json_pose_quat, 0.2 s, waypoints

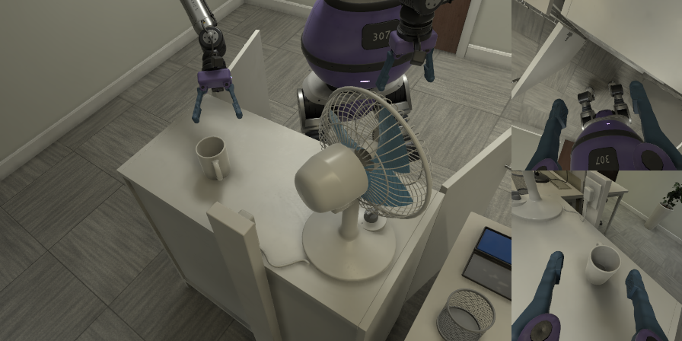R 406 -518 941, 87 -9 -49, -10 -100 1, 100. L 492 -63 1018, 0 0 -100, 0 -100 0, 100. Camera 1214 -428 1617, -66 -1 -75, 12 98 -13
{"right": {"position": [0.406, -0.518, 0.941], "rotation": [0.030, 0.862, -0.039, 0.504], "gripper": 0.100}, "left": {"position": [0.492, -0.063, 1.018], "rotation": [0.000, 1.000, 0.001, 0.000], "gripper": 0.100}}

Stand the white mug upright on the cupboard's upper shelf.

{"right": {"position": [0.393, -0.535, 0.930], "rotation": [0.050, 0.868, -0.088, 0.487]}, "left": {"position": [0.492, -0.063, 1.017]}}
